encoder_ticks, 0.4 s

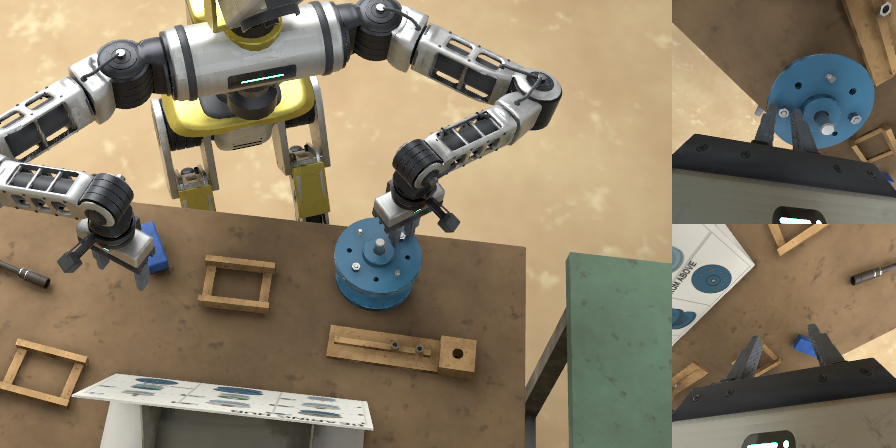R joints 87 68 -65 118 -80 110 -83, 362 -294 961, 0 0 -100, -72 -70 0, 65. L joints 84 50 -74 120 93 -102 85, 371 181 901, -1 0 -100, 26 -96 0, 21. Torso joints 312. Base. Camera 1249 -288 2466, -50 20 -84, 28 96 6
3036,2820,1312,3387,1136,3305,1104,65,3002,2619,1209,3410,3104,889,3011,21,312,0,0,2048

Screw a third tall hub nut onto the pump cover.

3035,2821,1312,3388,1135,3304,1103,65,3087,2578,1185,3338,3152,874,3035,21,312,0,0,2048
